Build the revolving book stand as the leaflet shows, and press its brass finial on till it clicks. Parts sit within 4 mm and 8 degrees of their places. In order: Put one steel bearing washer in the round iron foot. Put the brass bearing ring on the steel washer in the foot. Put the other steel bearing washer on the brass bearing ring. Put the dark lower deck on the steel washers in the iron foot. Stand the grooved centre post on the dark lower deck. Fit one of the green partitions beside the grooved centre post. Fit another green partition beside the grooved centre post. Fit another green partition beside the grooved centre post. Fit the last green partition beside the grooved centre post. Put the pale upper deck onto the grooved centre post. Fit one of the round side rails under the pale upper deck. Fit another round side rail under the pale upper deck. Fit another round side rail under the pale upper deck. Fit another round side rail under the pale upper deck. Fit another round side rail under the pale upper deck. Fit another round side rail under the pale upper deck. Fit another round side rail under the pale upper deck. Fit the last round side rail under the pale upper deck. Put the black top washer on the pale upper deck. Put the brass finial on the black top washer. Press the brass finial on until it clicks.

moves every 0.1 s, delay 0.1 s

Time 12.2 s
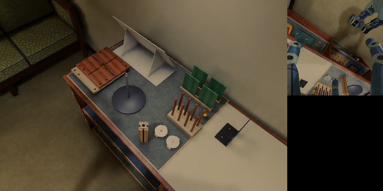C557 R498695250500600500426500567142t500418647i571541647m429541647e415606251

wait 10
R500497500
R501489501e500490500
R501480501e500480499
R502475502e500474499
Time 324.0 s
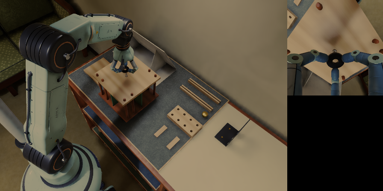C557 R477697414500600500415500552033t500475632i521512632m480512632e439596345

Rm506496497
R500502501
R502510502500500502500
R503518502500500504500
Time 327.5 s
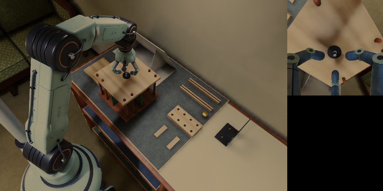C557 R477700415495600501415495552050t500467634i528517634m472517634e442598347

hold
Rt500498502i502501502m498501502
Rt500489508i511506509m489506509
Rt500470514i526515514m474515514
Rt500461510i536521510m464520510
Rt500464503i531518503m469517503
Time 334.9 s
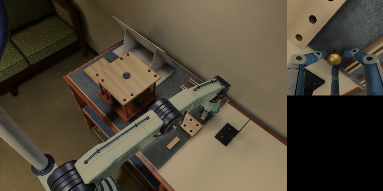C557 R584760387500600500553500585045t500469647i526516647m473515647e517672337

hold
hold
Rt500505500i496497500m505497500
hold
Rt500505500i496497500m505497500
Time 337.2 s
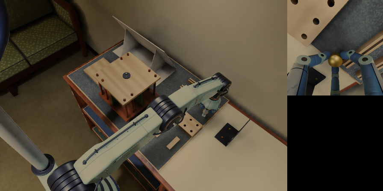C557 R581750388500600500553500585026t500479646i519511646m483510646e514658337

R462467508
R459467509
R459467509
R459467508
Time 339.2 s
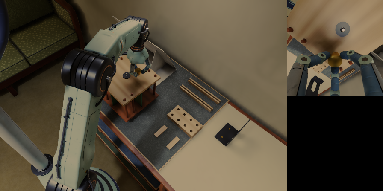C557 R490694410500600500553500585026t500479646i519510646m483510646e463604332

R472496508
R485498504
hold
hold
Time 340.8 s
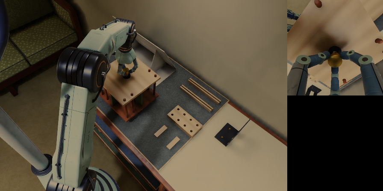C557 R477701415496600501553501585017t500482645i515508644m487506644e460606335

Rt500513494i487493493m511492494
R500499500
hold
R499500501i488491493m512491493
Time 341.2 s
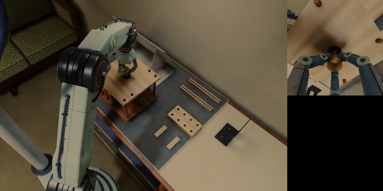C557 R478701415496600501553501585014t500484644i512508643m487506644e460606335

R499500500
hold
hold
R500500499
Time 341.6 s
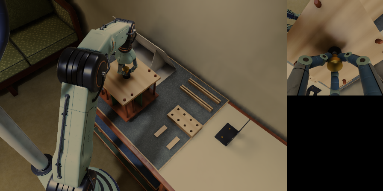C557 R477701415496600501553501585014t500484645i512508644m487506644e460606335

Ri488490492
R501500499
R501499500
R501499501
hold
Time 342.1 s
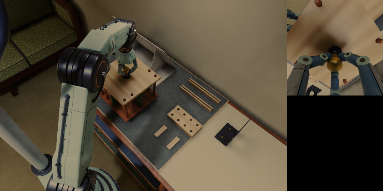C557 R478701415496600501553501585014t500484645i512507644m488506644e460606335

R500500501
R499500500i488489491
hold
hold
hold
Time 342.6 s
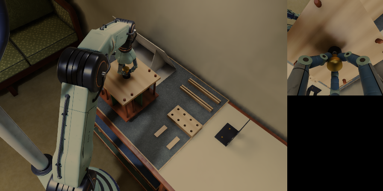C557 R477701415496600501553501585014t500484645i513507644m488506644e460606335

R500503500t500506497i494495496m506496497
R500505500t500501500i499500500m501500500
R500504500t500498500i502501500m498501500
R500502500t500496500i503502500m496502500
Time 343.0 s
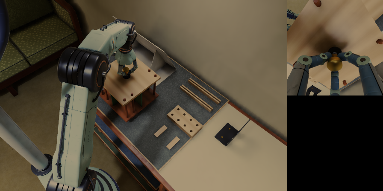C557 R477702415496600501553501585017t500482645i514508644m487507645e460606336

Rt500489500i510506500m489506500
Rt500488501i512507502m486508501
Rm490506501
R500499500
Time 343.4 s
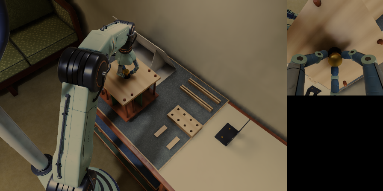C557 R477702415496600501553501585042t500470646i525514645m474514646e460606336

R500492500m499501501
R500485500i501501501
R500483500499500498500
R499486500499500496500
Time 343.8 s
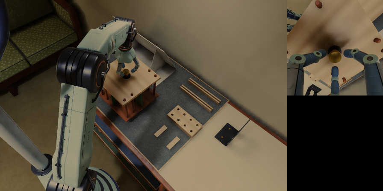C557 R478698415497600501553501585046t500469646i527515646m473515647e460606335

R499491500
R500497500
hold
hold
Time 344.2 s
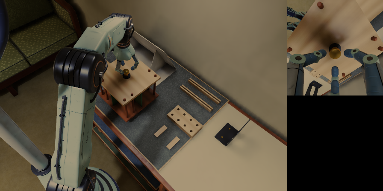C557 R477695415500600500553500585046t500469646i527516647m473515647e459605334

Rt500504500i495497500m505498500
hold
Rt500504500i495497500m505498500
Rt500504500i495497500m504497500
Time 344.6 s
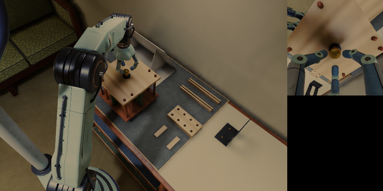C557 R477695415500600500553500585038t500472646i523513647m477513647e459605334

Rt500504500i495497500m504497500
Rt500504500i495497500m504497500
Rt500504501i495497500m505497500
Rt500504501i495497500m505498500
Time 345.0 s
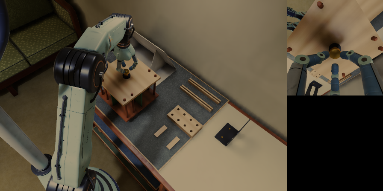C557 R477695415500600500553500585027t500477646i518510647m482510647e459605334

Rt500505500i495497500m505497500
Rt500506500i495497500m505497500
Rt500506500i495497500m505497500
Rt500505500i495497500m505497500
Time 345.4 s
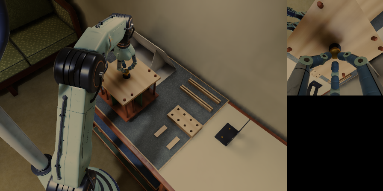C557 R477695415500600500553500585014t500483647i512507647m487507647e459605334

Rt500506500i495497500m505497500
Rt500506500i494497500m505497500
Rt500506499i495497499m505497499
Rt500506499m504498499
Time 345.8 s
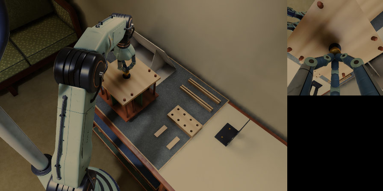C557 R477695415500600500553500585001t500491647i506504648m493504648e459605334

Rt500505498i493496496m507496496
R500502500t500513493i482490488m518490489
R500505500t500522486i471483476m529484477
R500506500t500527480i465480467m534481468
R500504500
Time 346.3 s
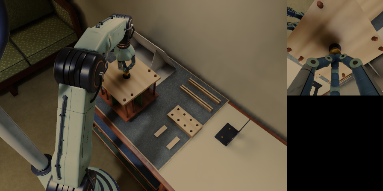C557 R477697415500600500553500585000t500494646i505503647m495503647e459605334

R500503500
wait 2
R500505500
R500507500
R500509500
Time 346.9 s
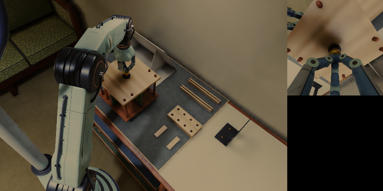C557 R477697415500600501553499585000t500494646i504503647m495503647e459605334

R500510500
hold
R500510500
R500508500
R500506500
R500504500
R500502500
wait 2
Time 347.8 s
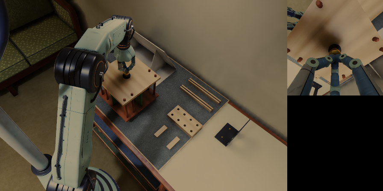C557 R477697415500600501553500585000t500494646i504503647m495502646e459605334

R498488498t500522485i471483473m529484474
R494475494t500503494i490494489m510495489
R482471484t500485499i515509499m485509499
R471476473t500473501i524514500m476515501
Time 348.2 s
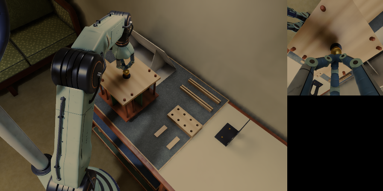C557 R474689412500600501553500585000t500490644i506503644m493503644e456601329

R466480468t500476503
R466483468i515509502
R472487474
R480490481
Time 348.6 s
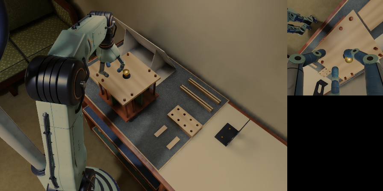C557 R461682400500600501553499585050t500467647i528516647m472516647e452594318

R490495490
R497499497
hold
hold
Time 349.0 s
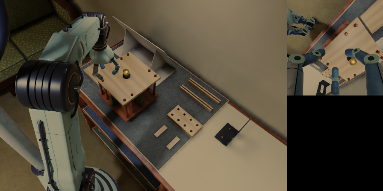C557 R457680396500600501553500585052t500466647i529517647m471517647e450592312

R500500500
hold
hold
hold
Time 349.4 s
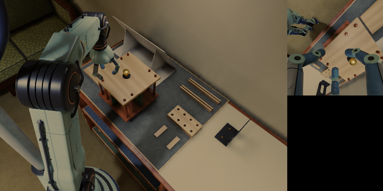C557 R457680396500600500553500585052t500466647i529517647m470517647e450592312

hold
hold
hold
hold
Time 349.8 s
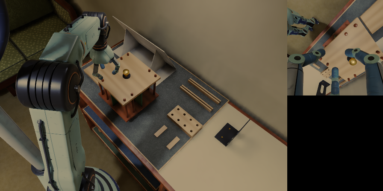C557 R457680396500600500553500585052t500466647i529517647m470517647e450592312

done
